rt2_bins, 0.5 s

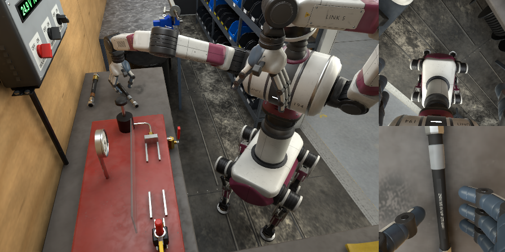R 370 -705 42, -1 0 -100, 93 -37 -1, 40, tips 0 -29 144, 23 29 147, 0 28 147, -23 28 147. L 460 0 333, 0 0 -100, 0 -100 0, 126, tips 0 76 145, 23 -74 147, 0 -74 147, -23 -74 147. Camera 1071 182 751, -61 -43 -67, -57 82 0

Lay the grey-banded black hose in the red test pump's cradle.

0 129 128 113 128 128 128 194 128 134 127 128 126 128 128 126 128 128 126 128 128 128 128 128 128 128 0 128 128 128 128 128 128 128 128 128 128 128 128
